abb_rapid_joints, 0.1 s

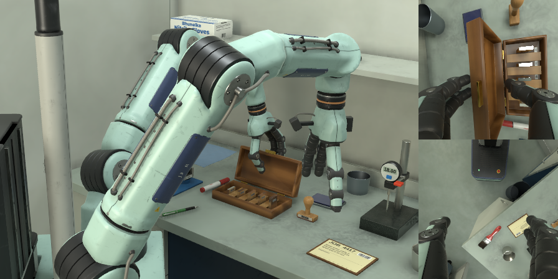R joints -30 31 8 82 -49 97 -76, 531 15 1187, 0 0 -100, 0 100 0, 152, tips 0 -92 177, 15 90 178, -15 90 178. L joints 35 29 -12 79 -11 55 -19, 553 683 980, 26 0 -97, -69 -69 -19, 68, tips 0 46 177, 15 -44 178, -15 -44 179. Torso joints 530. Camera 154 -1151 1703, 10 94 -33, 99 -10 2
T_ROB_R: MoveAbsJ [-30.4,30.8,7.8,82.0,-49.4,96.8,-76.2], vmax, fine, tool0;
T_ROB_R: g_MoveTo 152.3;
T_ROB_R: Set_thumb [0.0,-91.8,176.7];
T_ROB_R: Set_index [15.2,90.1,178.2];
T_ROB_R: Set_middle [-15.2,90.1,178.2];
T_ROB_L: MoveAbsJ [34.9,29.0,-12.1,79.5,-11.3,55.0,-19.3], vmax, fine, tool0;
T_ROB_L: g_MoveTo 67.6;
T_ROB_L: Set_thumb [0.0,45.9,177.0];
T_ROB_L: Set_index [15.2,-44.2,178.3];
T_ROB_L: Set_middle [-15.2,-44.3,178.6];
Set_torso [530.4];

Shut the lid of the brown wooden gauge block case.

T_ROB_L: MoveAbsJ [35.0,28.8,-12.0,81.3,-10.6,52.9,-18.9], vmax, fine, tool0;
T_ROB_L: g_MoveTo 68.3;
T_ROB_L: Set_thumb [0.0,46.2,177.0];
T_ROB_L: Set_index [15.2,-44.6,178.4];
T_ROB_L: Set_middle [-15.2,-44.8,178.6];
